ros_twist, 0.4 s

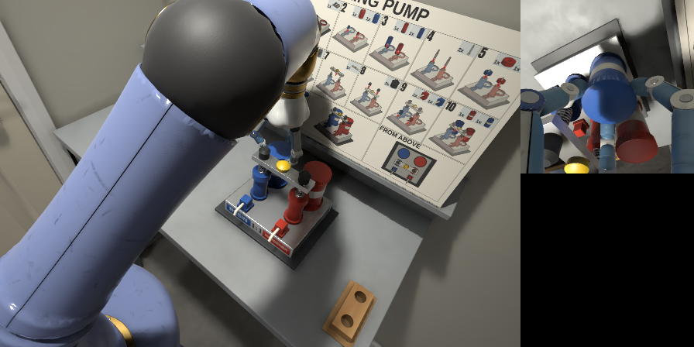R 562 -31 144, 0 -1 -100, 49 -87 1, 53, tips 0 -32 146, 31 19 146, -30 18 146. Base. Camera 105 -231 589, 61 32 -73, 54 -84 8

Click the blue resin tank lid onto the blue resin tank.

twist: {linear: {x: -0.001, y: 0.001, z: 0.014}, angular: {x: 0.00, y: 0.00, z: 0.00}}
gripper: {position: 0.017}
thumb: {thumb_x: -0.001, thumb_y: -0.009, thumb_z: 0.003}
index: {index_x: 0.013, index_y: 0.007, index_z: 0.005}
middle: {middle_x: -0.013, middle_y: 0.007, middle_z: 0.007}
cmd_vel: {linear: {x: 0.000, y: 0.000}, angular: {z: 0.000}}
